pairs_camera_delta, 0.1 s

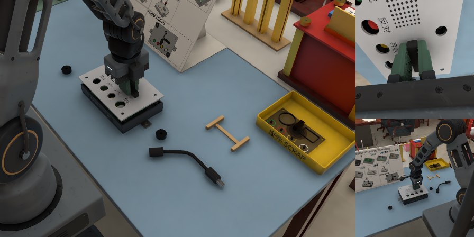R -125 -83 1017, -4 66 75, 76 -47 45, 13. Base. Camera 787, 4 -66 -75

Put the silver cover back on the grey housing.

position x=-1 y=+7 z=+9 rotation rx=+0.1 ry=+0.0 rz=+0.0 grip=-13 | base forward=+0 left=+0 turn_left=+0.0
